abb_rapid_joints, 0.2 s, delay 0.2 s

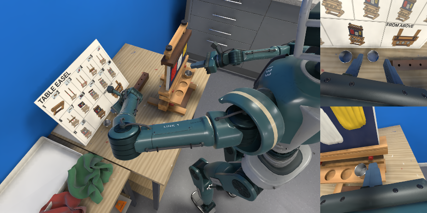R joints 45 39 -72 113 16 -39 44, 496 -16 155, 65 59 -48, 67 -74 0, 0. L joints 79 65 -110 97 41 -47 79, 532 409 81, 54 20 -82, 35 -94 0, 52. Torso joints 417. Base. Camera -62 572 921, 47 -33 -82, -55 -83 1
T_ROB_R: MoveAbsJ [45.2,39.4,-72.3,113.2,16.4,-38.7,44.5], vmax, fine, tool0;
T_ROB_R: g_MoveTo 0.0;
T_ROB_L: MoveAbsJ [79.2,65.1,-109.7,96.9,41.1,-47.2,79.4], vmax, fine, tool0;
T_ROB_L: g_MoveTo 52.4;
Set_torso [417.2];
Set_base [0.0,0.0,0.0];

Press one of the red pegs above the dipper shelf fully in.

T_ROB_R: MoveAbsJ [44.7,37.3,-72.5,110.2,15.0,-37.5,44.1], vmax, fine, tool0;
T_ROB_L: MoveAbsJ [79.0,64.9,-109.6,96.7,40.9,-47.2,79.6], vmax, fine, tool0;
